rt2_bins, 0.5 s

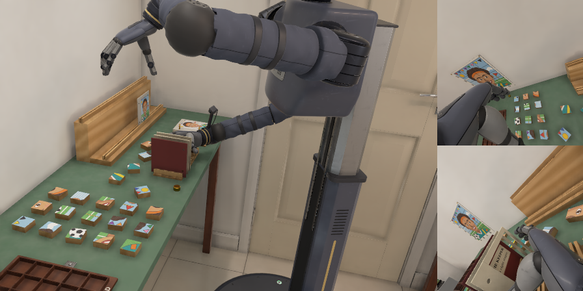R 375 -220 867, 40 92 -7, 92 -40 0, 96, tips 15 -29 113, 21 122 114, 4 123 115, -13 123 111, -29 119 90. L 508 -29 1182, 0 0 -100, -100 0 0, 96, tips 15 12 123, 21 -106 124, 4 -106 125, -13 -107 122, -28 -104 102. Base. Camera 466 1025 1470, -17 -89 -42, -98 15 8

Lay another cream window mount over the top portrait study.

0 129 130 128 128 128 129 0 128 132 130 128 124 131 128 125 130 128 125 131 129 125 131 128 128 128 128 128 128 0 128 128 128 128 128 128 128 128 128 128 128 128 128 128 128 128 128 128
